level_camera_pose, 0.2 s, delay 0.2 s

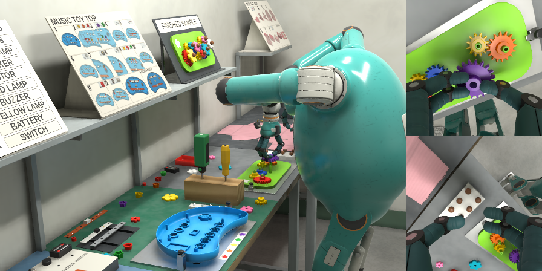R 348 554 2174, 0 100 0, 40 0 -92, 25, tips 0 -22 130, 12 21 131, -12 21 131. L 240 612 1987, 0 100 0, 79 0 61, 13, tips 0 16 129, 12 -15 131, -12 -13 130. Base. Camera 677, -1 25 97, 100 3 0
R587638794500600500540500408025t500500500i500500500m500500500 L560653747500600500579500561013t500500500i500500500m500500500 B500500500

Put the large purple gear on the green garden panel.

Rm500501500 L561653747500600500579500561000t500497498i500504498m500503499
